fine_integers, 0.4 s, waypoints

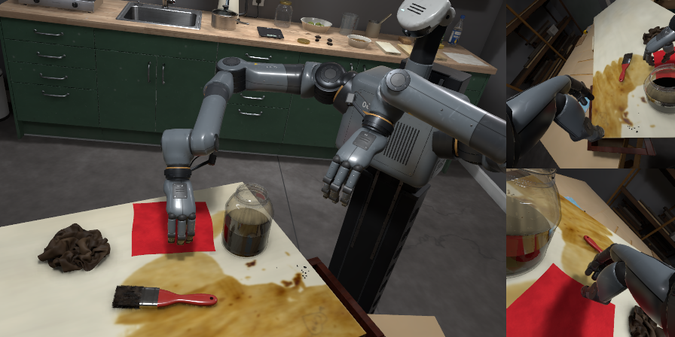R 613 -238 964, 1 1 -100, 60 80 1, 22, tips 17 27 123, 25 66 125, 6 66 124, -14 66 121. L 439 46 1188, -1 0 -100, -100 -5 1, 58, tips 17 -10 124, 27 -84 125, 6 -84 125, -16 -84 121. Camera 1177 343 1684, -69 -49 -53, -65 75 14
61347,-23831,96444,9871,29728,137,2197,1715,2749,12339,2522,6573,12451,560,6619,12440,-1430,6630,12119,43939,4640,118833,22663,-21655,-16,5785,1683,-964,12371,2694,-8398,12469,560,-8399,12478,-1590,-8391,12084

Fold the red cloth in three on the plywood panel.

61234,-24438,92439,9875,29726,138,2199,1696,2803,12365,2516,6519,12376,560,6558,12453,-1475,6622,12123,43969,4624,118826,22662,-21655,-19,5766,1684,-936,12346,2662,-8378,12436,560,-8394,12483,-1590,-8322,12072
